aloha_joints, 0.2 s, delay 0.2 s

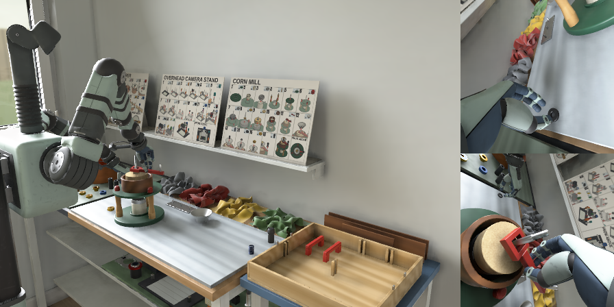R joints 150 -8 39 113 19 1 -12, 474 36 218, 11 -13 -99, 81 58 1, 10, tips 13 28 104, 21 50 105, 6 51 105, -8 36 47. L joints 108 52 34 77 12 -27 -93, 562 347 48, 0 0 -100, -71 70 -1, 16, tips 13 -25 105, 20 -54 106, 5 -53 106, -8 -34 56. Torso joints 788. Base. Camera -375 -1211 657, 70 66 -25, 68 -73 -1
[1.889, 0.915, 0.598, 1.345, 0.203, -0.463, -1.619, 0.20, 0.013, -0.025, 0.105, 0.020, -0.054, 0.106, 0.005, -0.053, 0.106, -0.008, -0.034, 0.056, 2.626, -0.142, 0.687, 1.970, 0.338, 0.013, -0.204, 0.13, 0.013, 0.028, 0.104, 0.021, 0.050, 0.105, 0.006, 0.051, 0.105, -0.008, 0.036, 0.047, 0.788, 0.000, 0.000, 0.000]

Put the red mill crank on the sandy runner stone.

[1.889, 0.915, 0.598, 1.345, 0.203, -0.463, -1.620, 0.20, 0.013, -0.024, 0.105, 0.019, -0.054, 0.106, 0.005, -0.053, 0.106, -0.008, -0.034, 0.056, 2.616, -0.148, 0.684, 1.972, 0.338, 0.025, -0.202, 0.00, 0.015, 0.049, 0.095, 0.019, 0.040, 0.101, 0.005, 0.039, 0.100, -0.008, 0.036, 0.047, 0.788, 0.000, 0.000, 0.000]
